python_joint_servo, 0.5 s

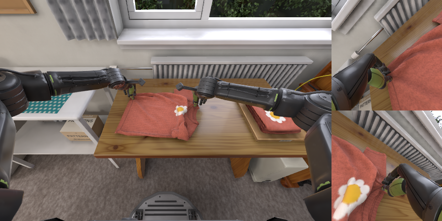R joints 82 37 -95 97 44 -72 82, 576 -159 27, 3 -1 -100, 98 -21 3, 0, tips 15 36 125, 22 51 126, 6 52 127, -13 47 121, -27 49 110. L joints 95 34 -115 81 61 -44 63, 634 180 26, 4 0 -100, -100 6 -4, 0, tips 16 -32 123, 21 -47 124, 5 -46 125, -12 -47 122, -28 -49 109. Torso joints 286. Base. Head 0 49. Camera 101 0 512, 66 0 -75, 0 -100 0
right.servo_j([1.438, 0.642, -1.659, 1.689, 0.760, -1.262, 1.432])
right.gripper.move(0.000)
right.move_thumb(0.015, 0.036, 0.125)
right.move_index(0.022, 0.051, 0.126)
right.move_middle(0.006, 0.052, 0.127)
right.move_ring(-0.013, 0.047, 0.121)
right.move_little(-0.027, 0.049, 0.110)
left.servo_j([1.666, 0.589, -2.010, 1.419, 1.064, -0.770, 1.096])
left.gripper.move(0.000)
left.move_thumb(0.016, -0.032, 0.123)
left.move_index(0.021, -0.047, 0.124)
left.move_middle(0.005, -0.046, 0.125)
left.move_ring(-0.012, -0.047, 0.122)
left.move_little(-0.028, -0.049, 0.109)
torso.move(0.286)
base.move(0.000, 0.000, 0.000)
head.move(-0.002, 0.851)

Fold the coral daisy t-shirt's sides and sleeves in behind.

right.servo_j([1.495, 0.740, -1.625, 1.669, 0.834, -1.120, 1.195])
right.move_thumb(0.021, 0.080, 0.099)
right.move_index(0.018, 0.026, 0.113)
right.move_middle(0.005, 0.037, 0.118)
left.servo_j([1.738, 0.606, -2.003, 1.464, 1.072, -0.815, 1.116])
left.move_thumb(0.021, -0.072, 0.103)
left.move_index(0.018, -0.024, 0.112)
left.move_middle(0.005, -0.035, 0.119)
torso.move(0.287)
